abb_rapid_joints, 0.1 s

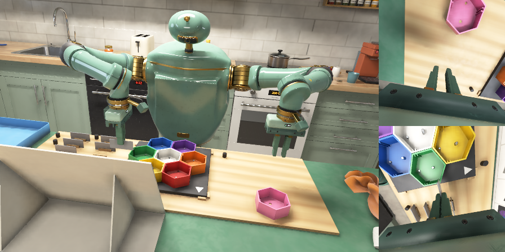R joints 126 33 -107 95 -104 101 -63, 543 -155 108, -1 0 -100, 100 1 -1, 2. L joints 131 62 -110 101 139 -112 74, 513 358 116, 0 1 -100, 1 -100 -1, 18. Torso joints 208. Base. Camera 1271 144 531, -90 -9 -42, -13 99 6
T_ROB_R: MoveAbsJ [125.7,32.7,-106.5,95.0,-103.7,101.5,-63.4], vmax, fine, tool0;
T_ROB_R: g_MoveTo 1.9;
T_ROB_L: MoveAbsJ [130.8,62.5,-109.8,101.1,138.5,-111.8,73.9], vmax, fine, tool0;
T_ROB_L: g_MoveTo 18.0;
Set_torso [207.5];
Set_base [0.0,0.0,0.0];

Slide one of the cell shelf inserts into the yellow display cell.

T_ROB_R: MoveAbsJ [124.2,24.4,-105.0,87.9,-103.0,101.4,-61.9], vmax, fine, tool0;
T_ROB_R: g_MoveTo 0.0;
T_ROB_L: MoveAbsJ [130.8,62.5,-109.8,101.1,138.5,-111.8,73.8], vmax, fine, tool0;
Set_base [0.1,0.0,0.0];
